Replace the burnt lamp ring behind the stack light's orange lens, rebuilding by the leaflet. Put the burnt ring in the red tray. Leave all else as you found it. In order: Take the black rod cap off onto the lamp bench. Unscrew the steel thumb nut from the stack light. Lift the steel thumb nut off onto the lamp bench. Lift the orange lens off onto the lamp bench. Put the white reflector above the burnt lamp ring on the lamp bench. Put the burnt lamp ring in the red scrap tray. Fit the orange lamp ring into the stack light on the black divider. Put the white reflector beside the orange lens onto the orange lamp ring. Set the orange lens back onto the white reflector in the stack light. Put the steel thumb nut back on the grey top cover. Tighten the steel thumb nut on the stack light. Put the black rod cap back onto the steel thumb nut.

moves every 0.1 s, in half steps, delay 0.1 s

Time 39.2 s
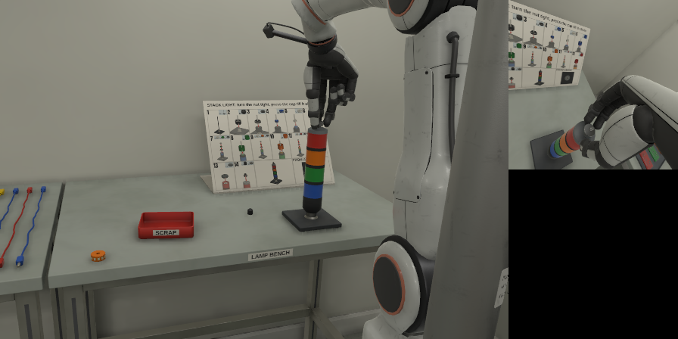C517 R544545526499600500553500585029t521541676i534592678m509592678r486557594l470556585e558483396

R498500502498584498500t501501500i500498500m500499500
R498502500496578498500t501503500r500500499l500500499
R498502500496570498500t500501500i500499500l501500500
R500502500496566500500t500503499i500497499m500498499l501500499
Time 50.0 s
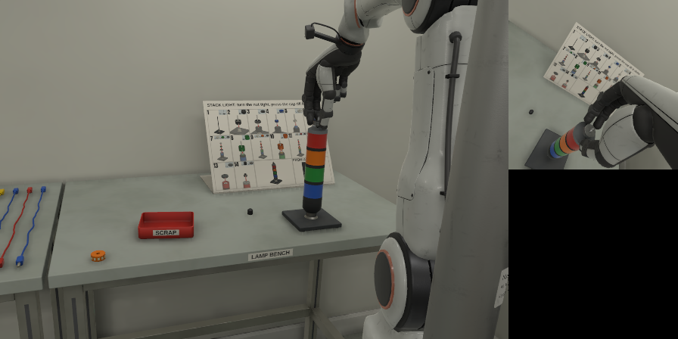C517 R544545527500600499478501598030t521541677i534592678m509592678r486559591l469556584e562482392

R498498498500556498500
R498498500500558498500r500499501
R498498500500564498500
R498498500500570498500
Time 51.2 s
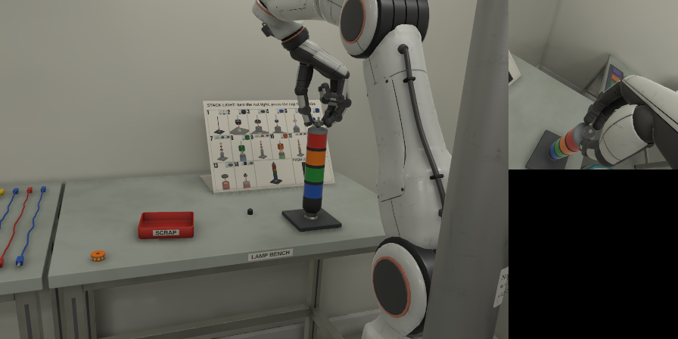C517 R543545527500600501598500519027t521542677i534591678m509591678r486557593l469556584e548492418

R500502498t500506500i500494500m500495500
Rt500502499i500499499m500499499
R500500498498490500500t500507497i499498498m500497498r500500498l501500498
R500500498500466500500t501512496i499495498m500495498r500500496l501501496
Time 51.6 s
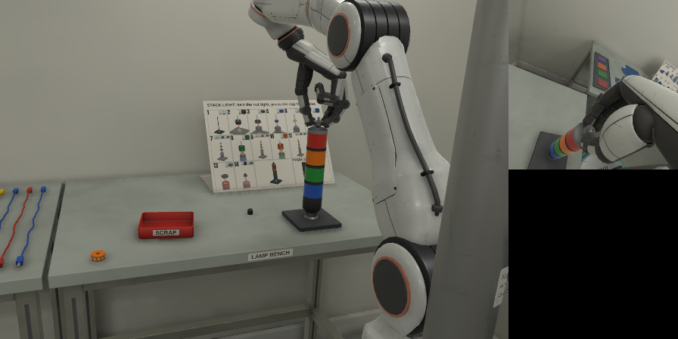C517 R543545527500600499600500505019t522546677i534586678m509587678r486557593l469556584e545496425

R502498496502442500500t501513496m500495498r500500496
R502496496502430500500r500500496l501501496
R502496496502424500500i499494498r500500496l501501497
R502496496502416500500r500501496l501501497
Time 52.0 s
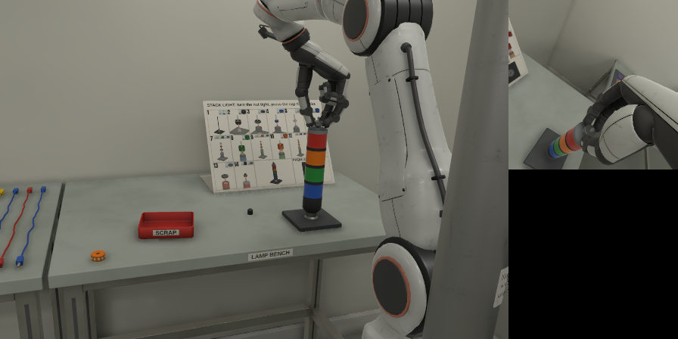C517 R543546527501600498591500541017t523548676i534586678m509586677r486557589l470557580e550489413

R502496496504414502500t499512497r500501496l500501497
R502496496504420502500
R504496496504426502500m500495498r499501496l500501497
R504496496504430502500
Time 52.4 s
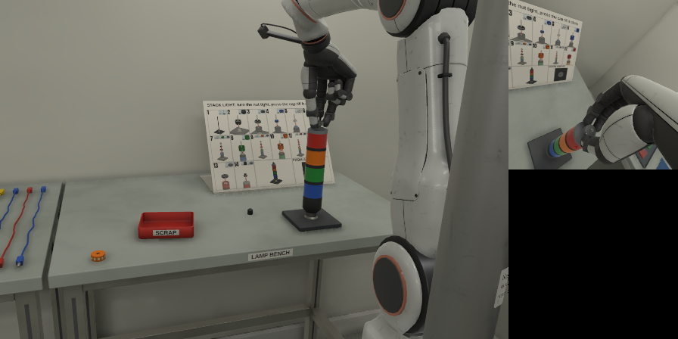C517 R543546527502600498549501587016t522548676i534586677m509586677r486558584l470558576e557483397

R504496496504436502500r499501497l500501497
R502496496504442502500
R502496498504444504500r500502498
R504496498502446504500
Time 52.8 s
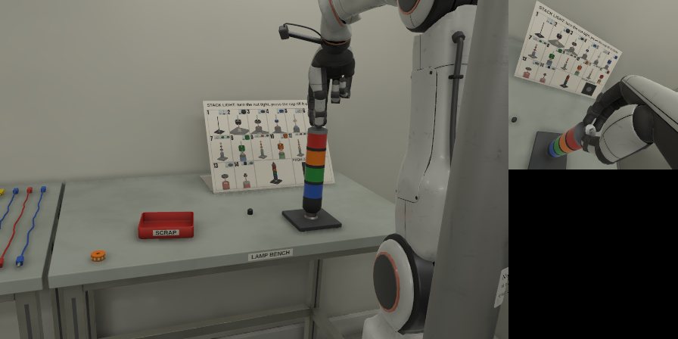C517 R544545527502600499502501600016t522549676i534586678m509587677r486559580l469559573e561482391

R504496498502444502500
R502498498502444502500
R502496498500444502500
R502498498500442502500
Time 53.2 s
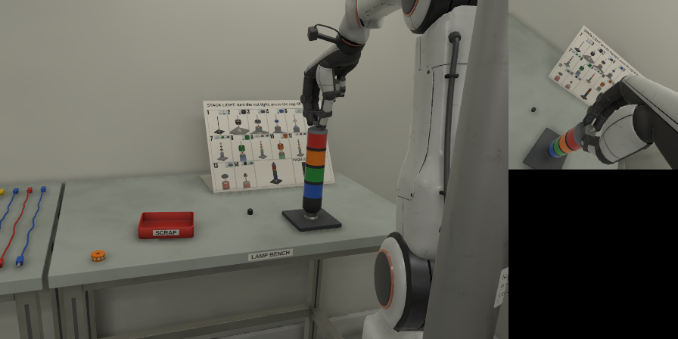C517 R544545527502600500460500592016t522549676i534586677m509587677r486560579l469559572e562482394

R502498498500436502500
R502498498498430502500
R502498500498428502500
R502498500498428502500
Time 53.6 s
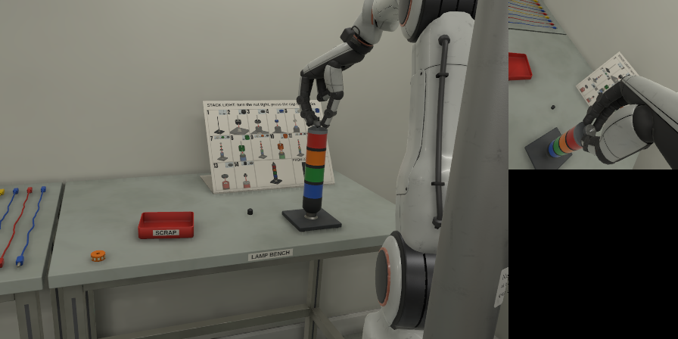C517 R544545527502600501422500563016t522549676i534586677m509587677r486560579l469559572e565485406

R502498498498426502500
R502498498496428502500t500509497i499495499m499495498
R500498498496454500500t500503499i500498499m500498499
R500498498496484500500t500499500i500501500m500501500
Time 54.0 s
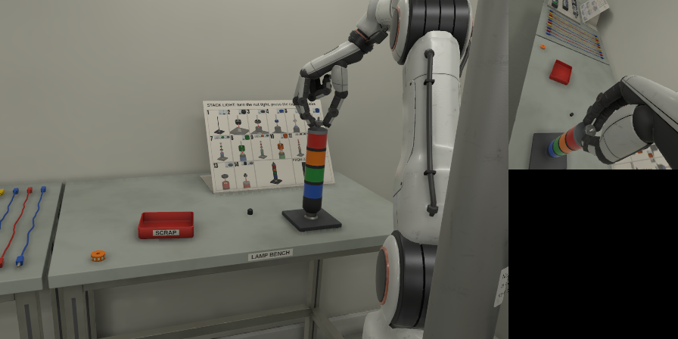C517 R544545527500600502401500512017t522549676i534586678m509587677r486560579l469559572e567494425

Rt500499500i500501500
R500498496498504500500t500499500i500502500m500502500
R500498496498528500500t500498500i500502500m500502500
R500498496500558500500t500496500i500504500m500504500
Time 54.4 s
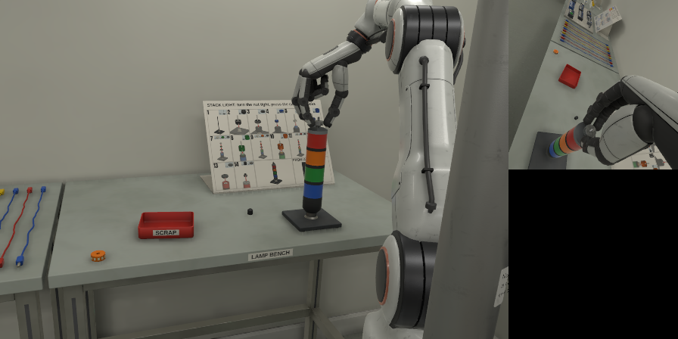C517 R544545527500600501400500506020t522547676i534588678m509588678r486560579l469559572e568496428

R500496496502574500500i500502500
R498496494502576502500t500497500i500501500m500501500r500497504l500499502
R498496496504574500500t500498500i500501500r500497509l501497508
R500496496504572500500r500499507l501498505
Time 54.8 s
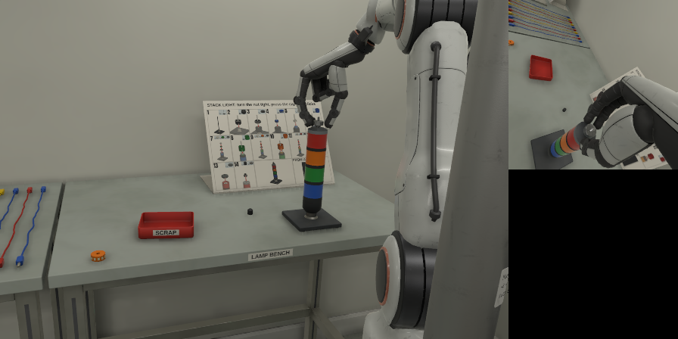C517 R544546527500600498415501553028t522543676i534591678m509592678r486559580l469559573e566488412

R498494496504566500500i499501500r500500504l501497505
R498496498504562498500t500499500m500501500r500500503l501498504
R498496498504558498500
R498496498504556498500r500500503l501500503
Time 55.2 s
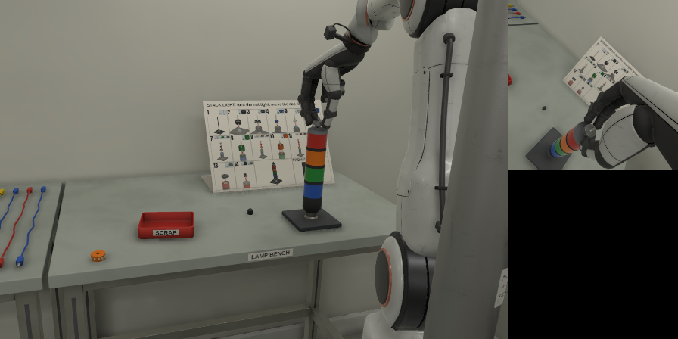C517 R544545527500600499452501588029t522542676i533592678m509592678r486557588l470555580e563483398

R498496498504556498500r500500503l500500502
R498498498502558498500r500500503
R498498498500558498500l500501501
R498498498500556498500
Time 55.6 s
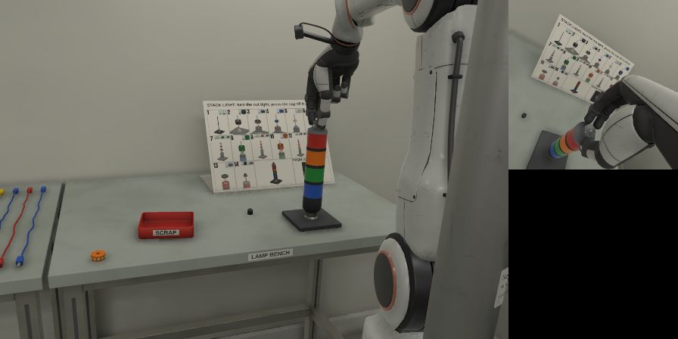C517 R544545527499600499493500600030t522541676i533592678m509593678r486557592l470555584e561482391

R498496500502560498500
R498498500500566498500
R498500500500570498500
R498500502498576498500
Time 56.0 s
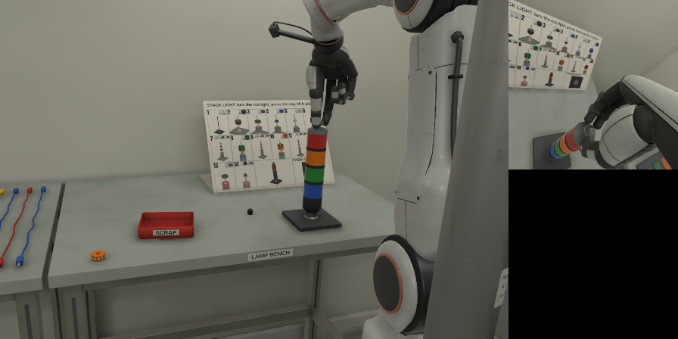C517 R544545527499600500539501592030t522541676i533592678m509593678r486557593l470556584e559482393

R498498500498582498500
R498500500498586498500t500501500i500499500m500498500
R498500500496580498500t500502500i500499500m500499500
R498502502496572498500t500500501
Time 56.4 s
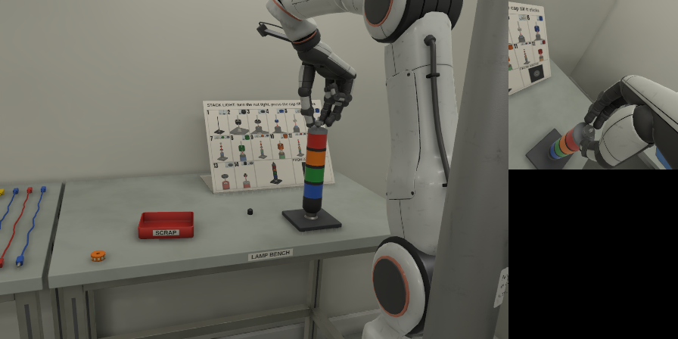C517 R543545527499600501585500553030t522541676i533592678m509592678r486557593l470556584e553486406

R500502502496570498500t500502500m500499500
R500502500496552500500t500507498i500497499m500496499r500500497l500500498
Rt499500500i500499500m500499500r500500501l500500501
R500500496498504500500t500498501
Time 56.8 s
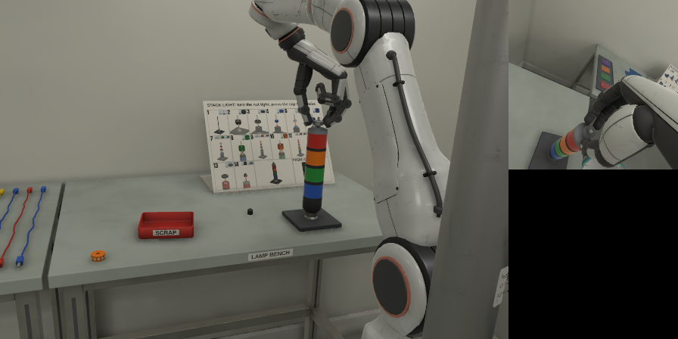C517 R543545527500600501600500506024t522544676i533590677m509590677r486557593l470556584e546495423

Rt500496501m500502501r500500502
Rt500499500i500501500m500500501
Rt500506500i500496500m500495500
Rt500505500
